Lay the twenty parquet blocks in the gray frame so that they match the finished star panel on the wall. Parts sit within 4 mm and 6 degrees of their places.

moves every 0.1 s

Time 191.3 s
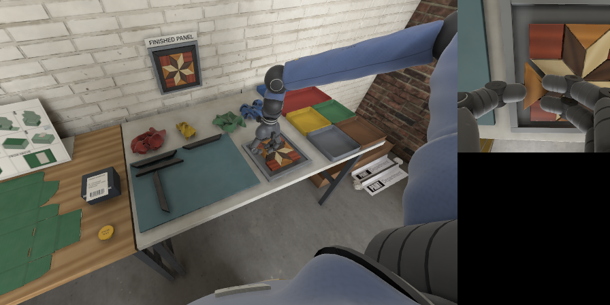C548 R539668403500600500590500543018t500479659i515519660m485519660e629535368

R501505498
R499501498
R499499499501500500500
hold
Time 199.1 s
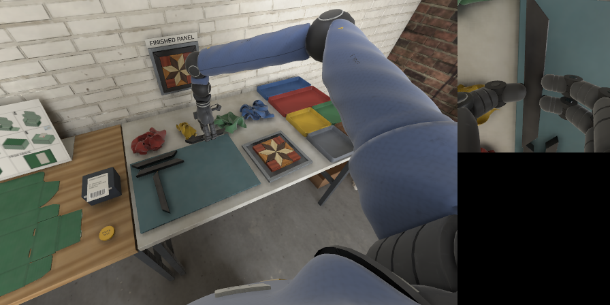C548 R472665428500600500545500411018t500479659i515519661m485519660e565542391

R555486503t500510494i500491496m500492496
R564490503
R566494503
R566496503e554498485
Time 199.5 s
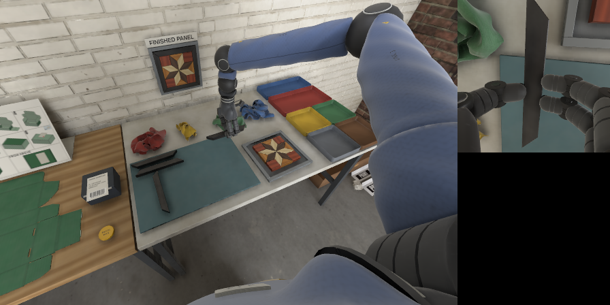C548 R500661430500600500545500411017t500479659i515519661m485519660e589538387

R564497504e551496483
R564497504
R564499504
R561501504500499499500
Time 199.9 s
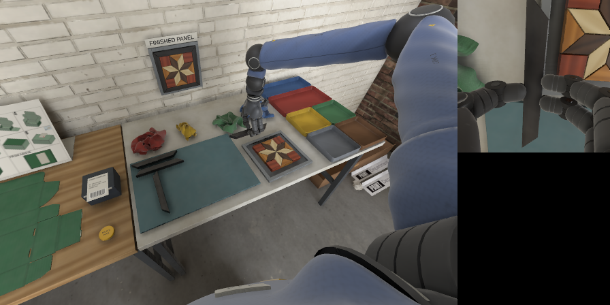C548 R528661433500600500545500411017t500479659i515519661m485519660e611538379

R553508504e532504484
R541515503
R527518502
R514516500500500500500
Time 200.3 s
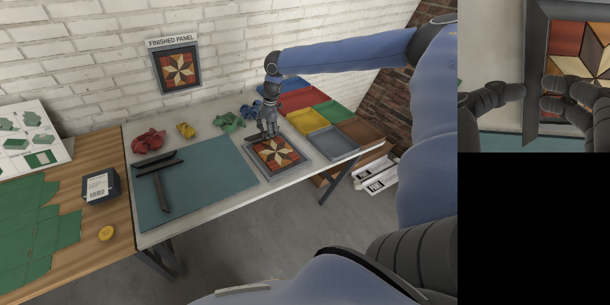C548 R544668434500600500546500411017t500479659i515519661m485519660e622540373

R506511499
R502506499
hold
hold
R499498498
